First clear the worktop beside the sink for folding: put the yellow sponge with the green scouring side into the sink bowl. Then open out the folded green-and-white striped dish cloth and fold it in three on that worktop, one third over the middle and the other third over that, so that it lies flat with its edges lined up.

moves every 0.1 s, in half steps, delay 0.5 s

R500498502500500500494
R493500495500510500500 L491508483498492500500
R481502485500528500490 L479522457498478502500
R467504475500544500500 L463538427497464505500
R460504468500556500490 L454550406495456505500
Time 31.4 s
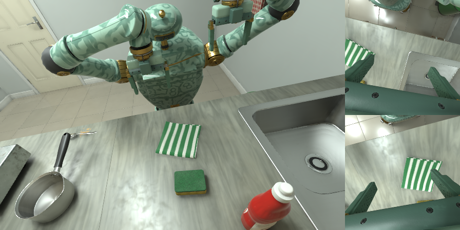C543 R470579374500600500599500512110e399541378 L540559399500600500599500513110e596540427

R456502467500564500500 L448556397495452507500
R454502465500566500490 L448556395495450507500
R456504465500564500500 L448556393495448509500
R456504467500564500490 L450556393495448509500
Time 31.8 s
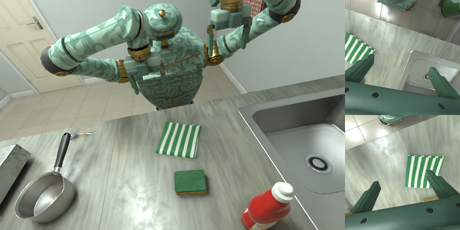C543 R466580371500600500600500494094e396542378 L536563390499600498596502526110e594543420

R456504467498564500500 L450558393495448509500
R456504465500566500490 L448558393495448509500
R456502465500566500500 L448556393496450511500e445550440
R456504465500564500490 L450556393496450511500e440552443
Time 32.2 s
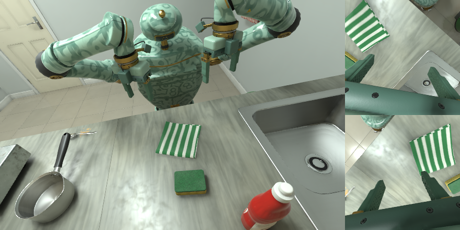C543 R457581363500600500587500450074e389545380 L525575368495600495581507558110e586550403

R456504467500564500500 L450556393496450511500
R456502465500564502490 L448554393496450511500
R456502465500564502500 L448554393498454511500
R458502465498564500494 L450554393498460511500
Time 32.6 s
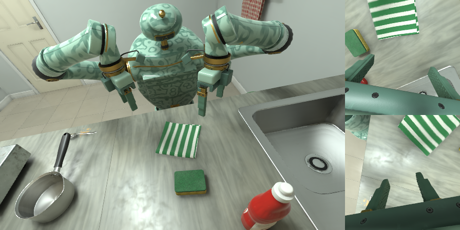C543 R448582356501600500554500416054e382548381 L514587346490599491553513584110e575558390

R460504468498558500500 L453550400496466511500
R465502475500550500500 L460540416495472509500
R477500486500534500500 L475526445495480507500
R491500493 L490508475
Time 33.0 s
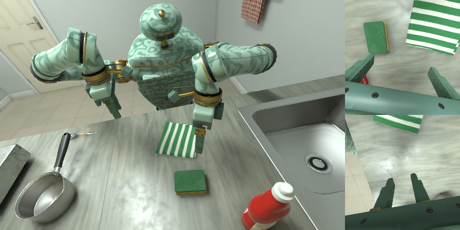C543 R438582348500600500510500400034e378550383 L503598324486598487520515597110e559567380

R500498500
L502496500
hold
hold
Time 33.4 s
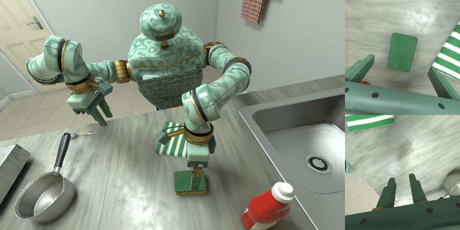C543 R431583342501600500474500403028e375552384 L495608307483597484499516599110e541572376

hold
R501496504 L500496502
hold
hold
hold
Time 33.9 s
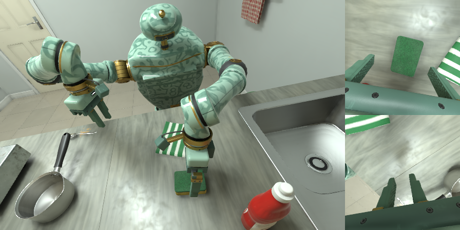C543 R431583342500600500473500404028e375552384 L495608306482597482498517598110e541573376

L490516502500500500491
L480534501500500500478
L482548501
L490552502500500500491
L496548503
L498538502
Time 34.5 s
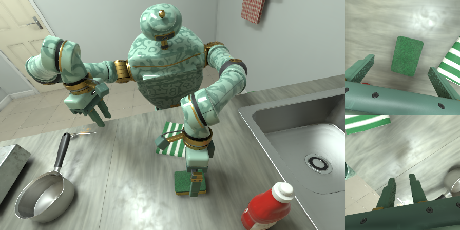C543 R431583342500600500473500404028e375552384 L495608306482597482498518598107e540573376

L500520500
hold
L500498502
L500498502500500500468
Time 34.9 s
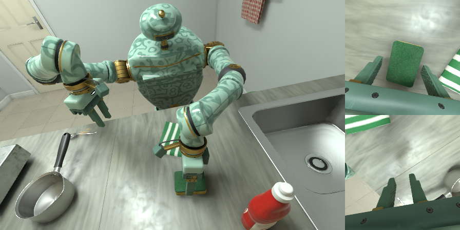C543 R431583342500600500473500404028e375552384 L492618306483597483498517598079e541579375

hold
hold
hold
hold
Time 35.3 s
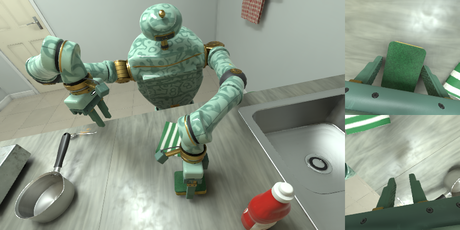C543 R431583342500600500473500404028e375552384 L492622306482597483498517598079e541581375

hold
L497468521
L503440542
L533430561502500500500e573474510
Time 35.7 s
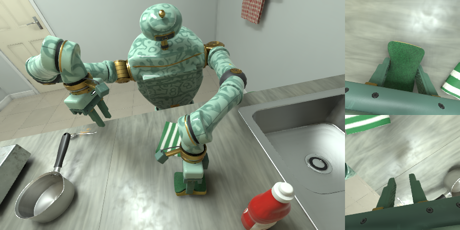C543 R431583342500600500473500404028e375552384 L492622306482597483498517598049e541581375

L568442570504500499500
L601466568506500501500
L620488563508502501500
L628500560510500500500
L628502560510500498500
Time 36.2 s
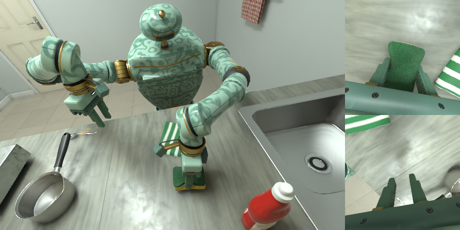C543 R431583342500600500473500404028e375552384 L492616310483597482498517598048e545578375

L628500560508502499500
L630500559508502501500e595508569
L630500559508500501500e585508573
L630500559508500499500e576504577
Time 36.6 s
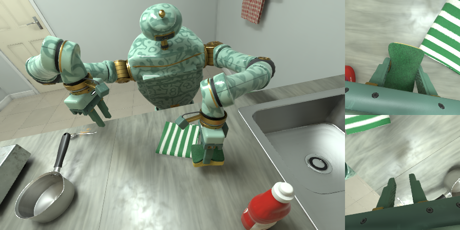C543 R431583342501600500473500404028e375552384 L514608324482597486498514599048e574577384

L630498559508500499500
L630500559508500501500
L628502560508502501500
L627504558508502499500
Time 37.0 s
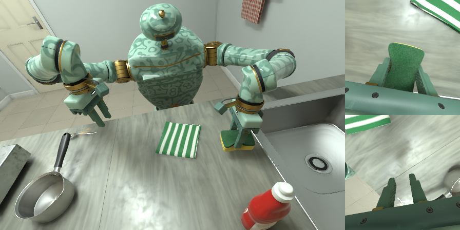C543 R431583342501600500473500404028e375552384 L540609336482598490499510600048e594578398

L623518556508500499500
L614538552508500499500
L582574539
L546606523
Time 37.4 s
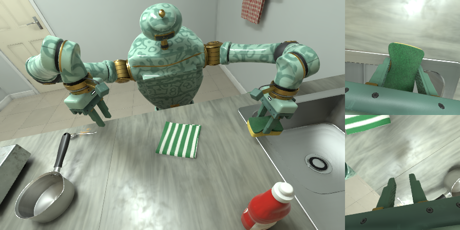C543 R431583342501600500473500404028e375552384 L567609347482598495499505600048e607578415

L518624511
L505626505
L501624504500500500500
L500622502
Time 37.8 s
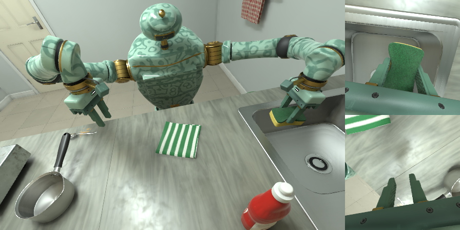C543 R431583342500600500473500404028e375551384 L591615358483598499499501600048e613581428

L500608502
L500586502
L500546502
L500514502
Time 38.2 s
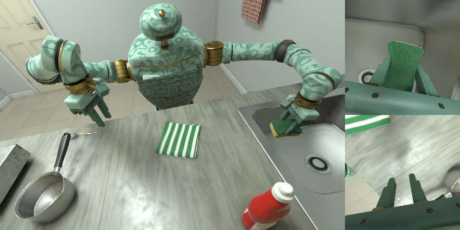C543 R431583342500600500473500404028e375551384 L595641359483599500499500600048e615590432

hold
hold
L500500500
L500504500
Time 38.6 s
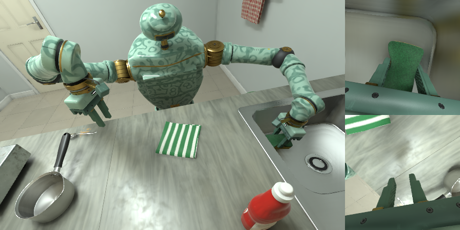C543 R431583342500600500473500404028e375551384 L595662360483598501499499600048e614595431

L500508500
L500510502
L500510502
L500496500
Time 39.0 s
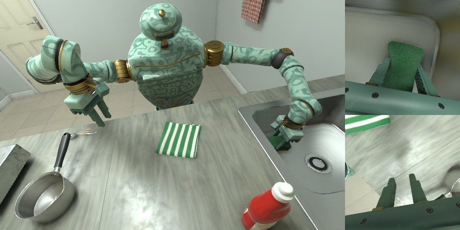C543 R431583342500600500473500404028e375551384 L595662359483599500499500600048e614596431

hold
hold
hold
hold
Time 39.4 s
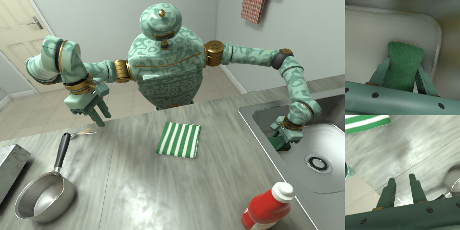C543 R431583342500600500473500404028e375551384 L595664360483599500499500600049e614596431

hold
L498498502500500500531
hold
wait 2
R515504506 L500482500
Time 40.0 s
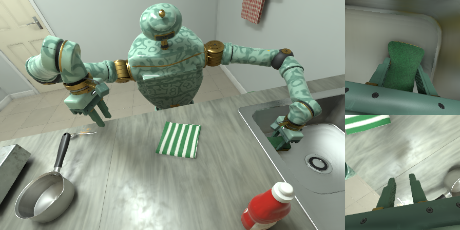C543 R431583342500600500473500404028e375551384 L595663359483599500499500600048e614596431

R545514513 L500448500
R579524521 L500412500
R604532527 L500384500
R619536531500500500500 L500368498
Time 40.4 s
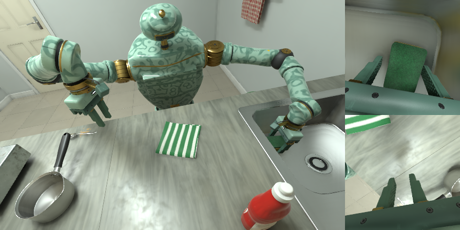C543 R431583342500600500473500404028e375551384 L594663360483599500499500600079e614596431

R623538532 L500362498
R625538534500500500500 L496362501500502500497
R625538534 L490362504
R627538531 L472374515501506496482
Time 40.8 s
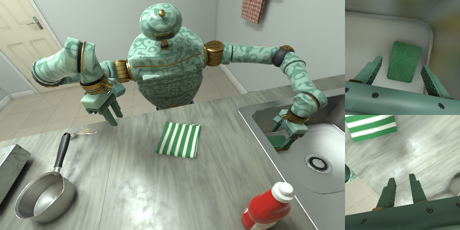C543 R443587345500600500473500404028e380552380 L595651360483599500499500600079e615593432

R627538531 L439398533500516490500
R625540532 L411426549498524486480
R623542532 L394452560497528484500
R606550527 L394470560499528484487
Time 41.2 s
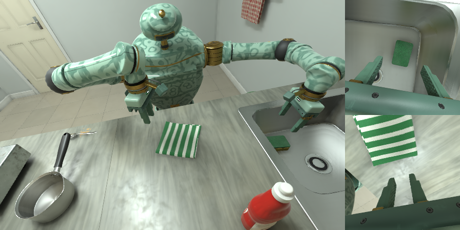C543 R472596353499600500473500404028e402556368 L594619360483599499500501600076e614583430

R568564517e563550491 L406480554500524486500
R532560507e531544491 L432488540501518492500
R511534502e511524494 L465494520
Re502508498 L489498506502502500500
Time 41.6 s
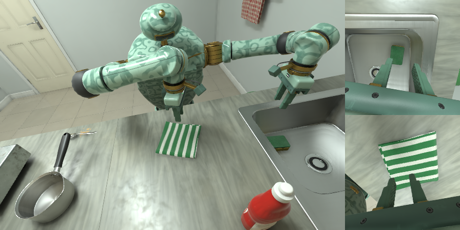C543 R494603358500600500473500404028e420558365 L581603367491600500512502599040e613577429

R500498500500502500500
hold
R498498500500500500500
L500498502
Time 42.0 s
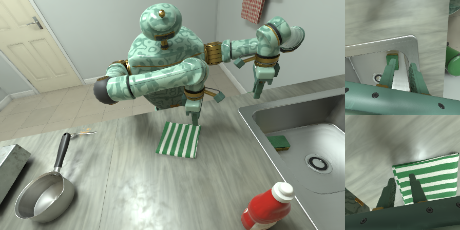C543 R507615362500600500473500404028e434566364 L564599377500600500527500596027e611573426

R498500502
R500512500
R499524496
R499532494
R499532494
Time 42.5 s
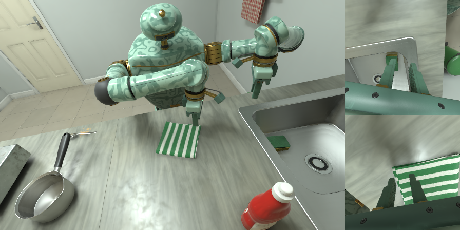C543 R507615362500600500473500404028e435567363 L564599377500600500527500596027e611572425

R500520498
hold
hold
hold
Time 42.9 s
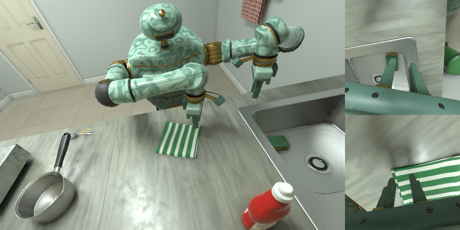C543 R507619361500600500473500404028e434570363 L564599377500600500527500596027e611572425

R500500500
R500504500
R500506502
R498506502
R498506502
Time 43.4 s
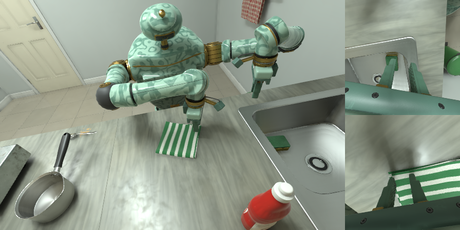C543 R507622360500600500473500404028e434572362 L564599377500600500527500596027e611572425

R498506500
R500506500
R500506500
R500506502
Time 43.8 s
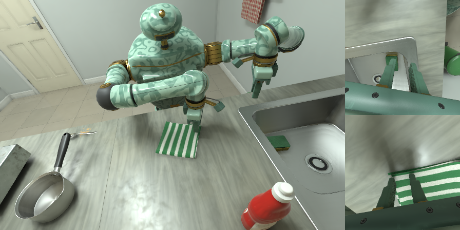C543 R507623360500600500473500404028e434572362 L564599377500600500527500596027e611572425

R500506502
R500506502
R498506502
R500498502
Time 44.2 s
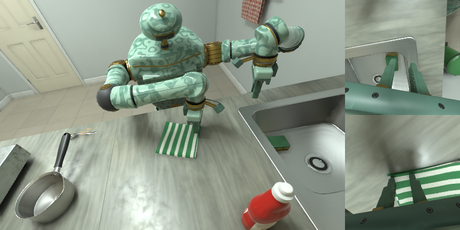C543 R507625360500600500473500404028e434573362 L564599377500600500527500596027e611572425

hold
hold
R498500500
hold
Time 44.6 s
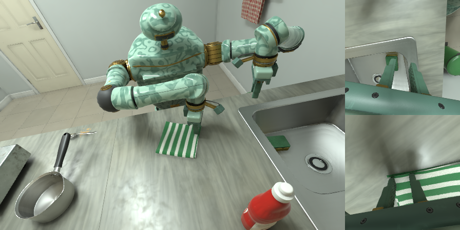C543 R507626360500600500473500404028e434574362 L564599377500600500527500596027e611572425

hold
R500500502500500500495
hold
hold
R498500500500500500495
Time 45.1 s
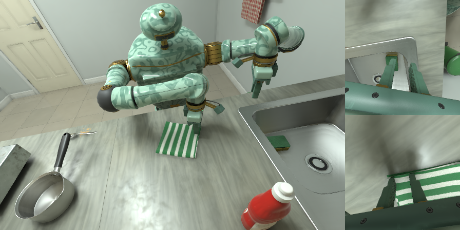C543 R507626360500600500473500404028e434574362 L564599377500600500527500596027e611572425

hold
R498500502500500500495
R500498502
R500498500500500500496
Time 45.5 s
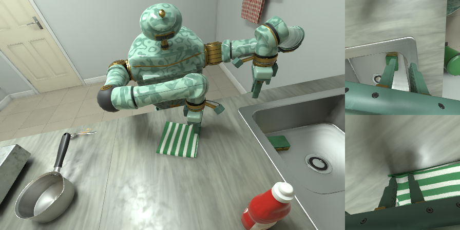C543 R507626360500600500473500404023e434574362 L564599377500600500527500596027e611572425

hold
R500500502500500500497
R500500502
hold
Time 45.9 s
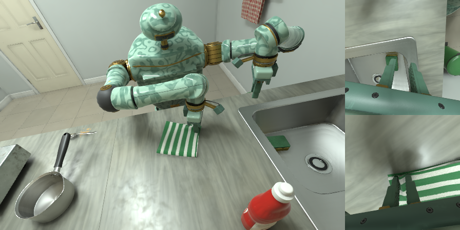C543 R507626360500600500473500404013e434574362 L564599377500600500527500596027e611572425

hold
R498500500500500500497
hold
R500500502
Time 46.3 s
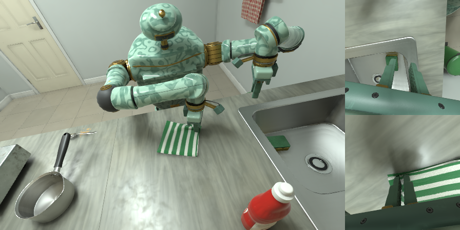C543 R507626360500600500473500404007e434574362 L564599377500600500527500596027e611572425

hold
R500500502498500500507
R498498500
R500496500
R500494500
R500492502
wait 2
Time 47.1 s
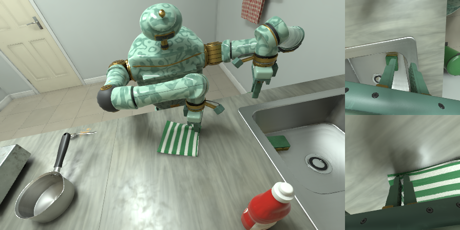C543 R507626360500600500473500404013e434574362 L564599377500600500527500596027e611572425

hold
R498492500
R498488500
hold
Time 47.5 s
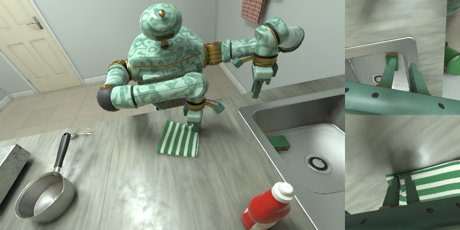C543 R507625360500600500473500404013e434573362 L564599377500600500527500596027e611572425

R500496502
R500498502500500500496
hold
R500498500500500500497
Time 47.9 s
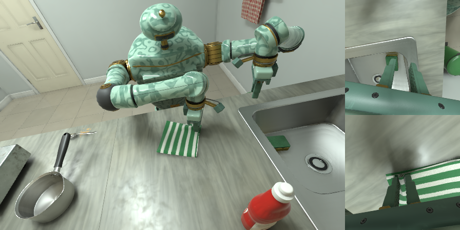C543 R507624360500600500473500404013e434572362 L564599377500600500527500596027e611572425

hold
hold
R498500502
hold
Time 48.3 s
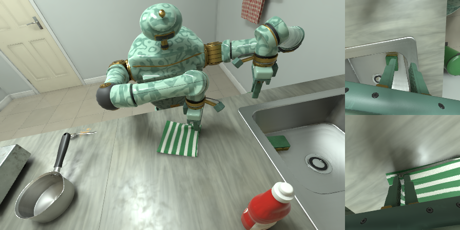C543 R507623360500600500473500404009e434572362 L564599377500600500527500596027e611572425

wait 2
R489478496500520500500 L472498492
R478458491500542500500 L442498483
R467448485499566496500 L419500477
R460452480499580494500 L413506474
R458466479501588492500 L413514474
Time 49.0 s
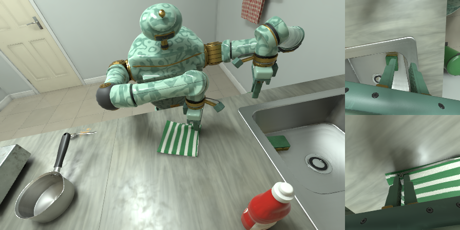C543 R507623360500600500473500404007e434572362 L564599377500600500527500596027e611572425

R458482479500590488500 L417522477
R458494481502590486500e439540490 L423526478498500500500
R460500480503590483500e442548491 L430528479
R460504480505590483500 L434528481
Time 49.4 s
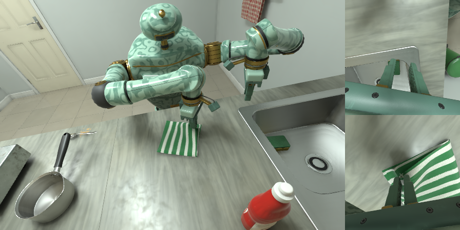C543 R502615358501600500442500419007e428569362 L552600374501600500527499596027e604571412

R460504480509590482500 L436526482
R458502481511588480500 L436526482
R458504481513588480497 L436526482
R460504480517588479500 L436526482e447524460
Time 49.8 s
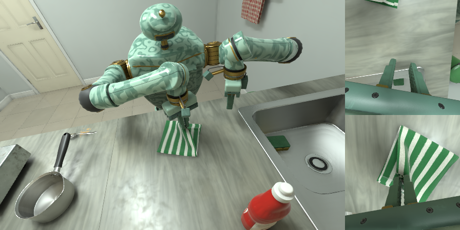C543 R494612354509600497407507463007e419572361 L537604369501600500527499596027e597573402

R463504482519586479500 L438526482
R465502484517574483504 L445524485
R471502487514558486500 L456518489
R485500494509534490500 L475508494498500500500
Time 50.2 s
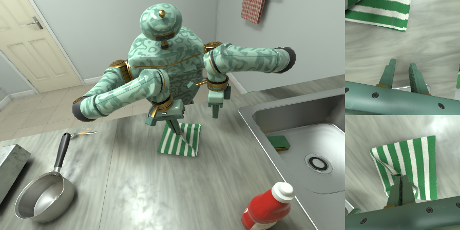C543 R485613349521597493409522534003e404585361 L521610364500600500527500596027e584577390

R496500499
hold
R500500502500500502500
hold
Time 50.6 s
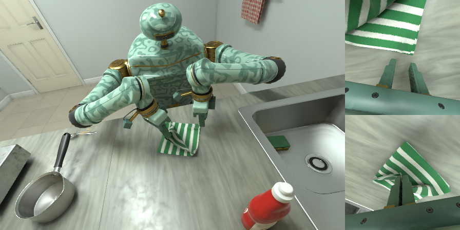C543 R477614345531595491446525580002e395593363 L509616361500600501527499596027e574581383

R500498502500500500500
hold
hold
hold
